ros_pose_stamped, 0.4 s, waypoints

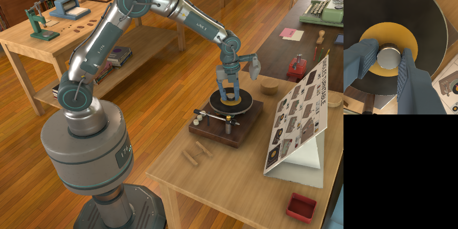R 604 226 106, 13 1 -99, 99 10 13, 33. Base. Camera 662 -810 876, -24 73 -63, 97 23 -10
pose: {position: {x: 0.6040, y: 0.2261, z: 0.1061}, orientation: {x: 0.671, y: 0.739, z: 0.046, w: 0.043}}
gripper: {position: 0.0326}
base: {forward: 0.0000, left: 0.0000, turn_left: 0.000}

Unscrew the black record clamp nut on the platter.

pose: {position: {x: 0.5948, y: 0.2384, z: 0.1065}, orientation: {x: 0.245, y: 0.968, z: 0.057, w: 0.016}}
gripper: {position: 0.0230}
base: {forward: 0.0000, left: 0.0001, turn_left: 0.000}
